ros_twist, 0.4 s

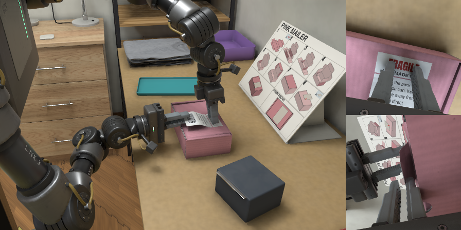R 529 -2 86, 99 14 0, 0 0 -100, 10. L 617 -6 80, 14 0 -99, -3 -100 0, 25. Base. Camera 306 -772 585, 20 83 -52, 97 -24 0

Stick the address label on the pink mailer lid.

right_twist: {linear: {x: 0.000, y: 0.000, z: 0.000}, angular: {x: 0.00, y: 0.00, z: 0.00}}
right_gripper: {position: 0.010}
left_twist: {linear: {x: 0.000, y: 0.000, z: 0.000}, angular: {x: 0.00, y: 0.00, z: 0.00}}
left_gripper: {position: 0.025}
cmd_vel: {linear: {x: 0.000, y: 0.000}, angular: {z: 0.000}}
